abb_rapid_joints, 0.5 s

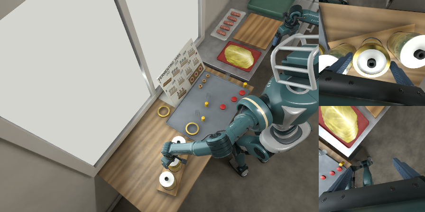R joints 100 73 -81 115 -79 105 -127, 379 -335 285, 0 0 -100, -17 -99 0, 110. L joints 27 127 -80 95 -50 49 152, 131 661 149, 0 0 -100, -27 96 0, 101. Torso joints 395. Base. Camera -214 710 1400, 49 -11 -87, -49 -86 -16
T_ROB_R: MoveAbsJ [99.7,73.3,-81.1,115.3,-79.4,105.1,-126.6], vmax, fine, tool0;
T_ROB_R: g_MoveTo 110.0;
T_ROB_L: MoveAbsJ [27.0,127.4,-79.6,95.2,-50.2,48.7,151.7], vmax, fine, tool0;
T_ROB_L: g_MoveTo 101.4;
Set_torso [394.7];
Set_base [0.0,0.0,0.0];

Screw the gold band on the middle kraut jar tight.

T_ROB_L: MoveAbsJ [26.9,127.4,-79.6,95.2,-50.1,48.7,152.0], vmax, fine, tool0;
T_ROB_L: g_MoveTo 82.4;
